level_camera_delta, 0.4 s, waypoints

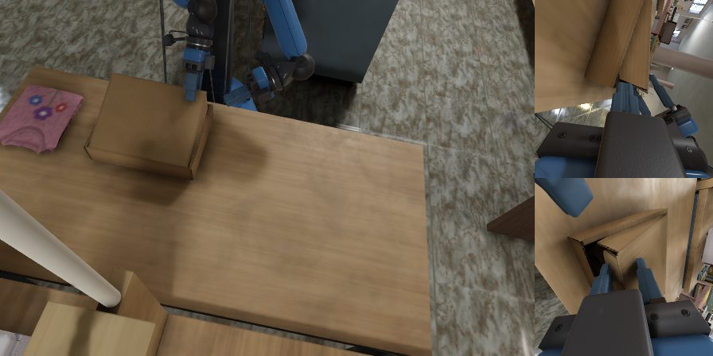R -131 784 695, -11 76 -64, -13 -65 -75, 37. L -31 802 703, -88 35 -32, -32 -94 -12, 0. Base. Camera 901, 8 87 49, 100 -10 0

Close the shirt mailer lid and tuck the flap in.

R500511502495500501498 L505498500500500500505 B500500500
